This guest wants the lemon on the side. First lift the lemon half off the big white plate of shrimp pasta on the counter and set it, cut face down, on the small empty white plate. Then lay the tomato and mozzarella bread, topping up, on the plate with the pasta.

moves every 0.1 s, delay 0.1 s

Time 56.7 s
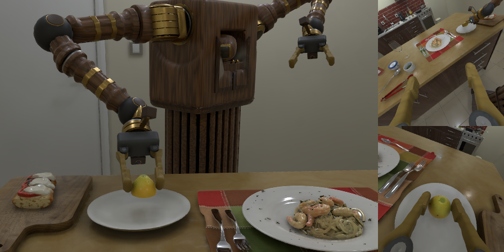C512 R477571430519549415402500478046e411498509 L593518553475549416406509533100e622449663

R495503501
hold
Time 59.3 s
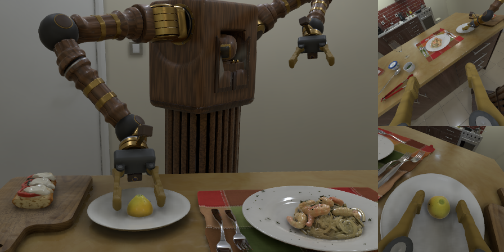C512 R476579430519548414402499478070e416497502 L593518553475549416406509533100e622449663

hold
R498499501
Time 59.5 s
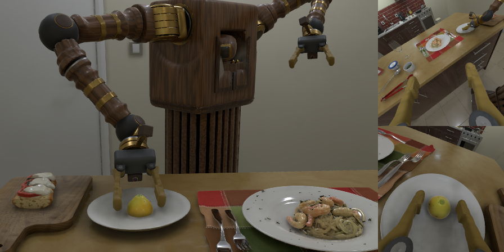C512 R476579430519548414402499479070e417497502 L593518553475549416406509533100e622449663

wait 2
R497489503
R495479505501500499500
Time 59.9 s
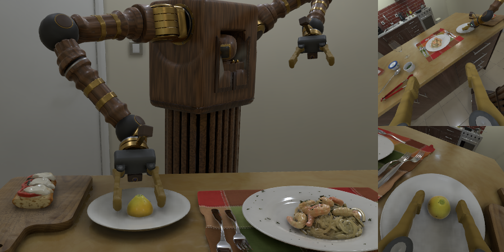C512 R476579430519548414402499479070e416497502 L593518553475549416406509533100e622449663

R487466508
R478459512502499500506
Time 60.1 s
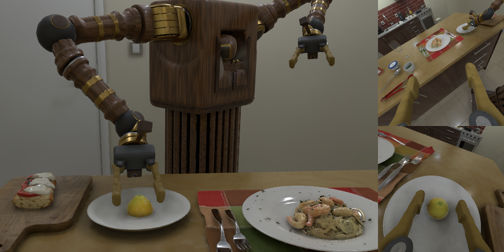C512 R475574431518548415402500479070e411498508 L593518553475549416406509533100e622449663

R464458516503499500500
R452462518503499501511e474482542
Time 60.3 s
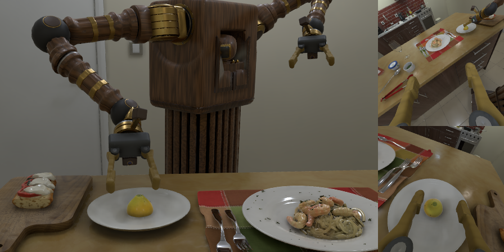C512 R471567433519550415402500478076e405498518 L593518553475549416406509533100e622449663

R442471519503500500500
R436480520503500501508
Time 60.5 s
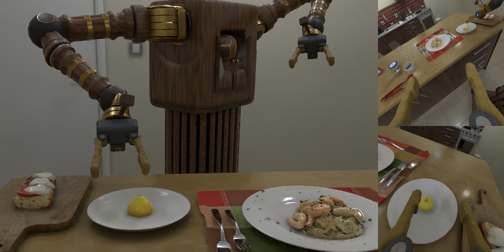C512 R462562436519552417402500478083e400494527 L593518553475549416406509533100e622449663

R433488520504500500500
R431494521504500501505
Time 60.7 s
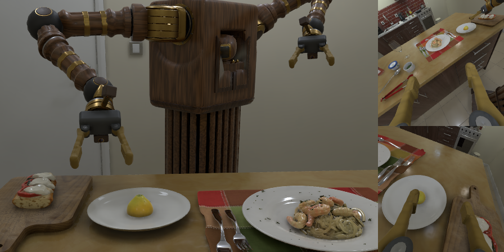C512 R452560439518554418402500478090e397490536 L593518553475549416406509533100e622449663

R431498521504500500500
R433502521504499501500
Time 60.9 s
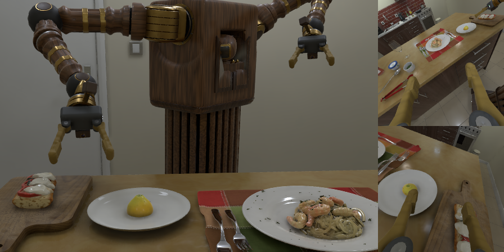C512 R441559443518556419402500478095e395487544 L593518553475549416406509533100e622449663

R440504519
R449506517503500501500
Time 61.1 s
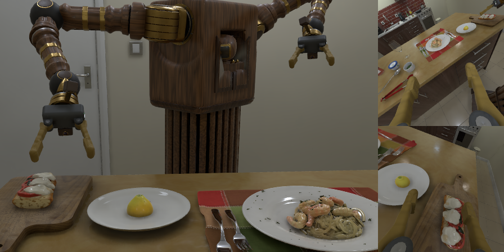C512 R431560446519558420403501477095e394485550 L593518553475549416406509533100e622449663

R462507513
R474507509
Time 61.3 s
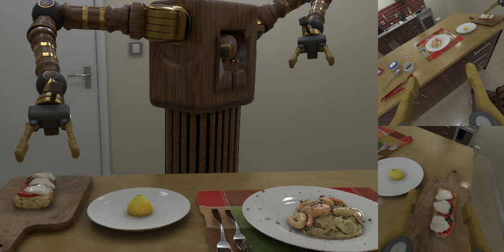C512 R424561448518559421403501478095e394485554 L593518553475549416406509533100e622449663

R484505505
R491503503
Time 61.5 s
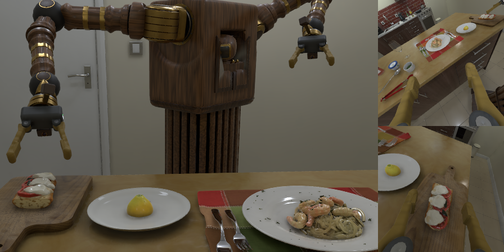C512 R421562449518559421403501478095e394486555 L593518553475549416406509533100e622449663

R494501502500500500500
hold
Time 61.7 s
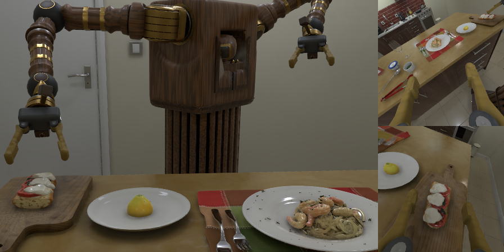C512 R420563449518559421402501478095e394486555 L593518553475549416406509533100e622449663

hold
hold
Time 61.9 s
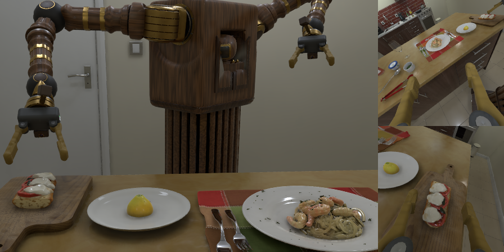C512 R420563450518559421403501478095e394486555 L593518553475549416406509533100e622449663

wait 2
R500508496500500500497
R502517491500501500495
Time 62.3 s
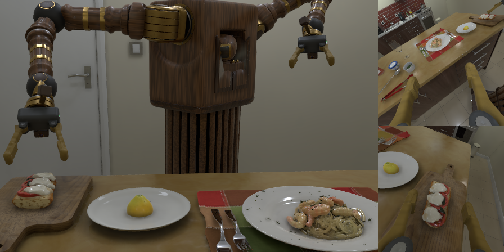C512 R420563450518559421403501478095e394486555 L593518553475549416406509533100e622449663

R503527485
R503532483499501500500
